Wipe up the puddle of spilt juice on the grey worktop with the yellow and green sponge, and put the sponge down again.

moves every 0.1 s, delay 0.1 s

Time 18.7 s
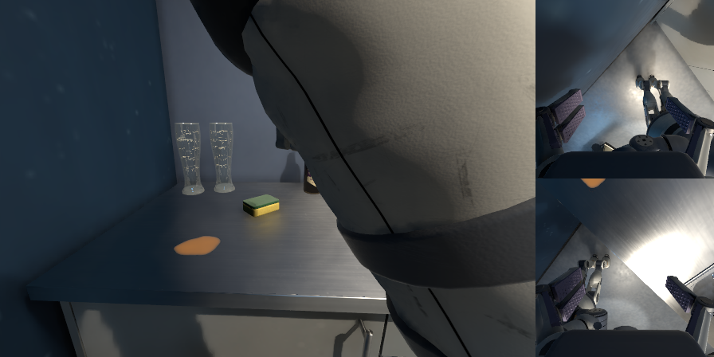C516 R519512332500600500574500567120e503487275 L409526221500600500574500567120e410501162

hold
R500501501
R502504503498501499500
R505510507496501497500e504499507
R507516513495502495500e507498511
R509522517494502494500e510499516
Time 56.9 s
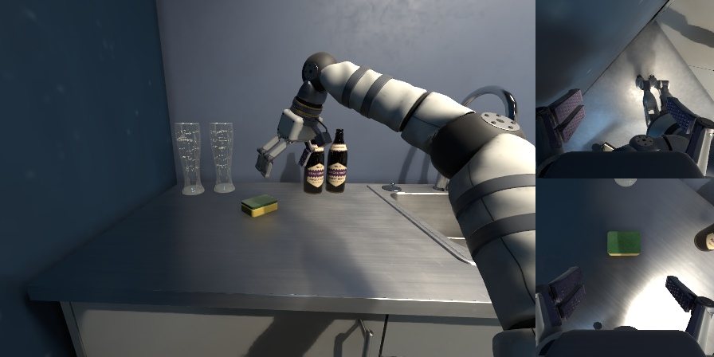C516 R509533386473590534579500561120e565512321 L409526221500600500574500567120e410501162

hold
hold
hold
hold
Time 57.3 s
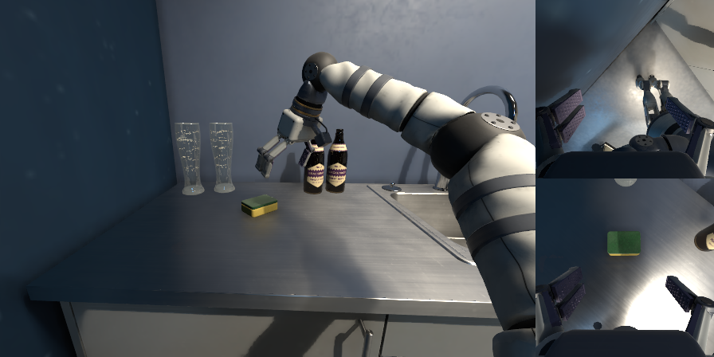C516 R509533386473590534579500561120e565512321 L409526221500600500574500567120e410501162

hold
hold
hold
hold
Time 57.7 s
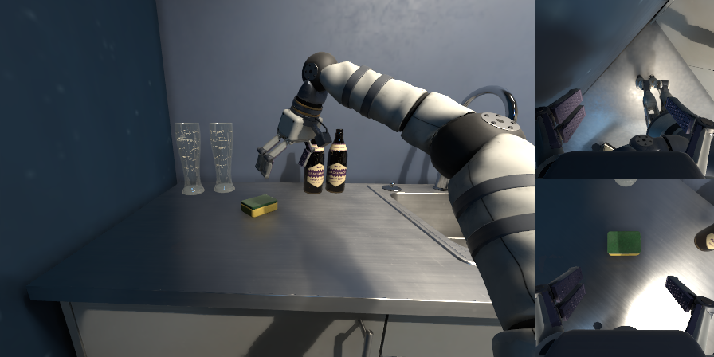C516 R509533386473590534579500561120e565512321 L409526221500600500574500567120e410501162

hold
hold
hold
hold
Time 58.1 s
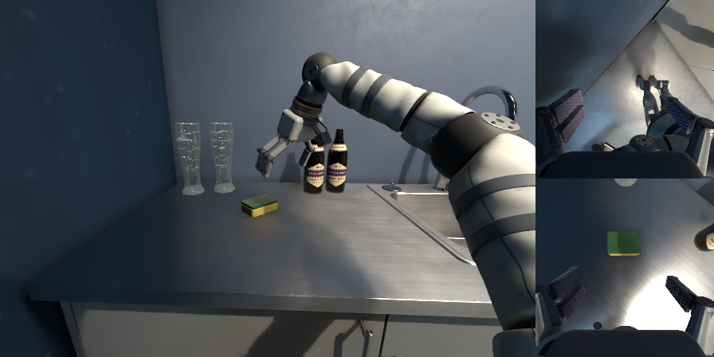C516 R509533386473590534579500561120e565512321 L409526221500600500574500567120e410501162

hold
hold
hold
hold
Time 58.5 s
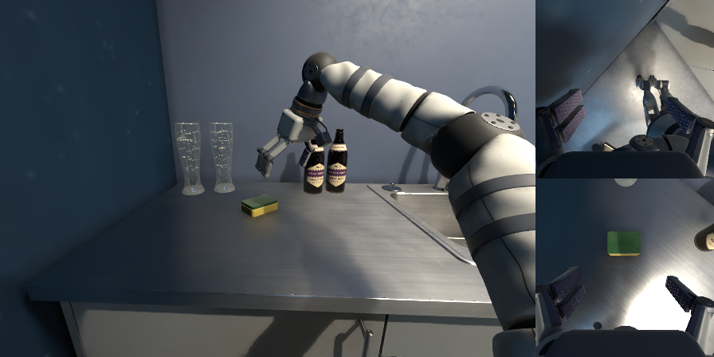C516 R509533386473590534579500561120e565512321 L409526221500600500574500567120e410501162

hold
hold
hold
hold
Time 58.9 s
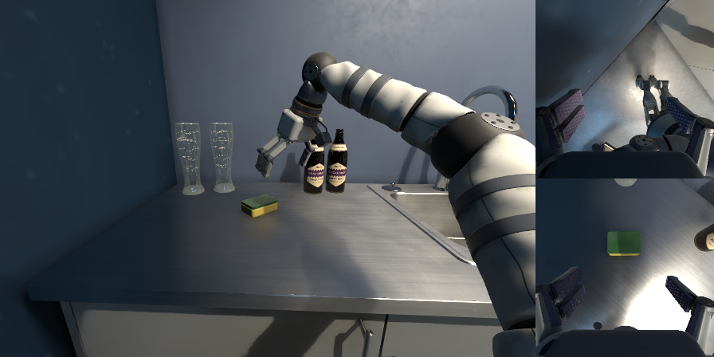C516 R509533386473590534579500561120e565512321 L409526221500600500574500567120e410501162

hold
hold
hold
hold
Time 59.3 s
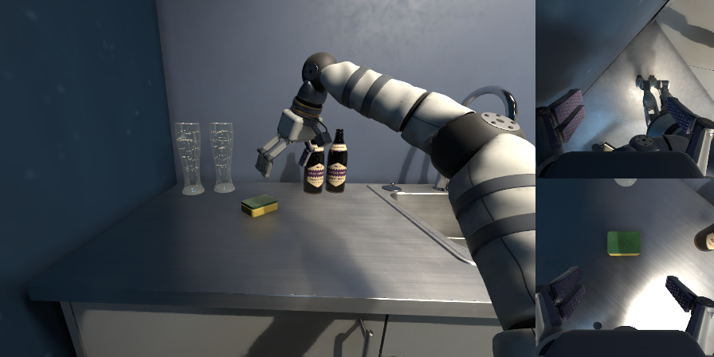C516 R509533386473590534579500561120e565512321 L409526221500600500574500567120e410501162

hold
hold
hold
hold
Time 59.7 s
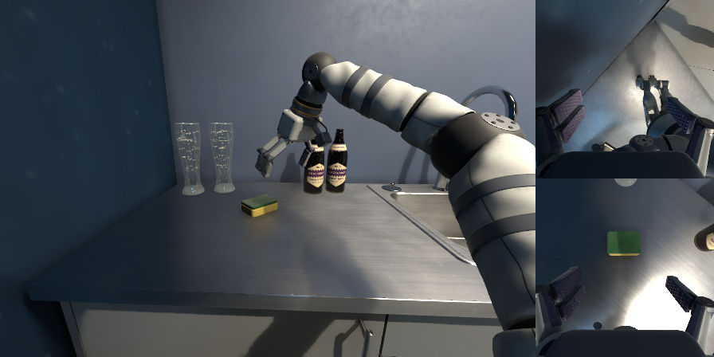C516 R509533386473590534579500561120e565512321 L409526221500600500574500567120e410501162

hold
hold
hold
hold
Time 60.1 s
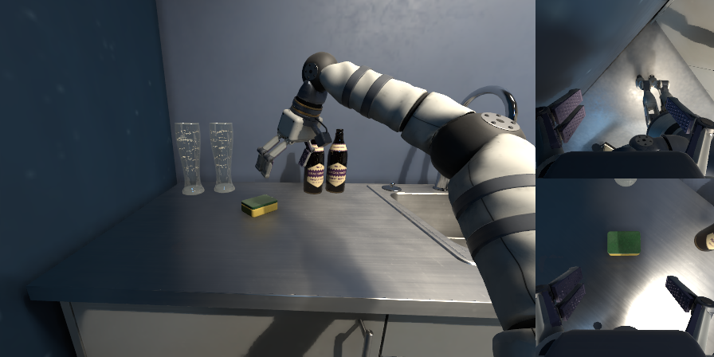C516 R509533386473590534579500561120e565512321 L409526221500600500574500567120e410501162

hold
hold
hold
hold
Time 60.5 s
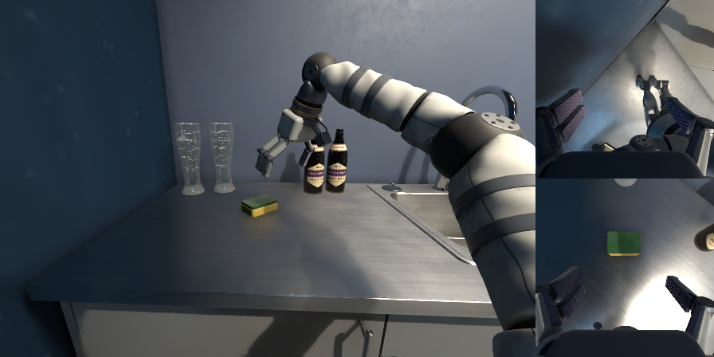C516 R509533386473590534579500561120e565512321 L409526221500600500574500567120e410501162

hold
hold
hold
hold
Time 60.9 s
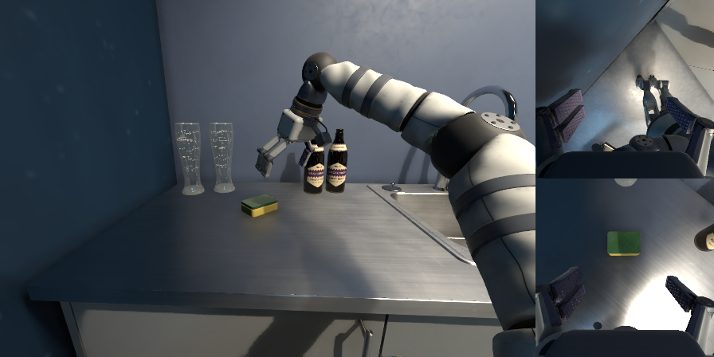C516 R509533386473590534579500561120e565512321 L409526221500600500574500567120e410501162

hold
hold
hold
hold
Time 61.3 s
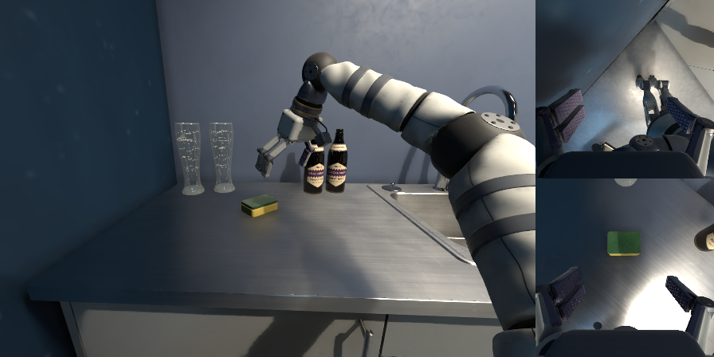C516 R509533386473590534579500561120e565512321 L409526221500600500574500567120e410501162

hold
hold
hold
hold
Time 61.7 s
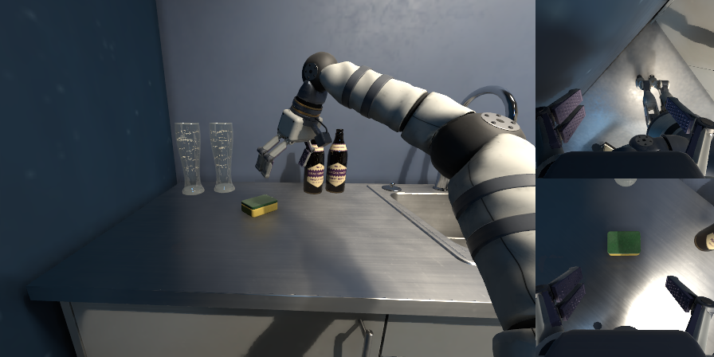C516 R509533386473590534579500561120e565512321 L409526221500600500574500567120e410501162

done
